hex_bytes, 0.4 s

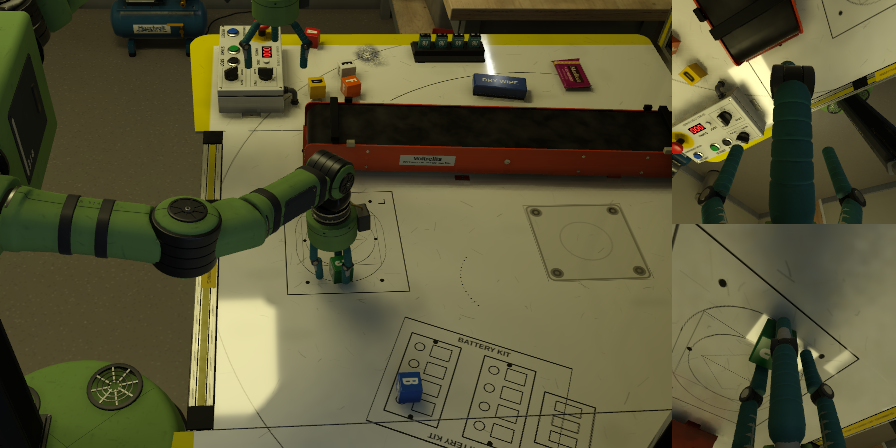R 49 1064 924, 8 100 2, -25 4 -97, 41. L -70 858 1259, 0 100 0, 8 0 -100, 102. Camera 1084, 3 72 70, 100 -5 0

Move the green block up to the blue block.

8278557A27FC80181CB31800800800800800800000
